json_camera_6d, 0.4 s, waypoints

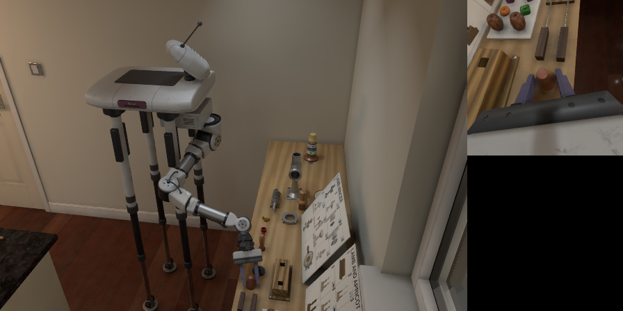R 67 495 1540, 12 95 -30, -99 9 -11, 41. Base. Camera 1235, -3 -86 -51
{"arm": {"position": [0.067, 0.495, 1.540], "rotation": [0.072, -0.309, -0.948, -0.990, 0.095, -0.106], "gripper": 0.041}, "base": [0.000, 0.000, 0.000]}

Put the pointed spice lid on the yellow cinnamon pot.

{"arm": {"position": [0.070, 0.474, 1.539], "rotation": [0.074, -0.308, -0.948, -0.988, 0.109, -0.113], "gripper": 0.030}, "base": [0.000, 0.000, 0.000]}
